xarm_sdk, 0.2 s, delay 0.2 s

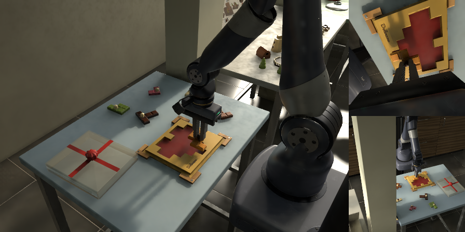R 352 -4 51, 0 -1 -100, 100 -1 0, 13. Base. Camera 2 622 660, 46 -65 -60, -81 -58 0
arm.set_servo_cartesian([352.2, -4.3, 50.9, -179.9, 0.3, 89.6])
arm.set_gripper_position(99)
base.move(0.0, 0.0, 0.0)

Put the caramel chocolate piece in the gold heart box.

arm.set_servo_cartesian([352.4, -3.5, 48.5, -179.9, 0.3, 89.6])
arm.set_gripper_position(72)
